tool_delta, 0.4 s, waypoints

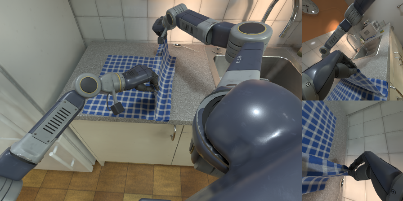R 65 423 790, 31 82 49, -80 -6 59, 0, tips 16 38 125, 21 51 126, 7 53 127, -13 47 122, -27 49 109. L 13 404 388, 48 83 29, -70 56 -43, 0, tips 15 -43 125, 22 -52 126, 2 -50 125, -13 -48 123, -28 -49 109. Camera 575, 0 77 63, 100 0 0

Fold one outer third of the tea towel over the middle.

R466452499507499509501t504538480i498477489m498487493r500501500l499501500 L542454517500500500500t505464481i496522490m503509494r500501499l500500500
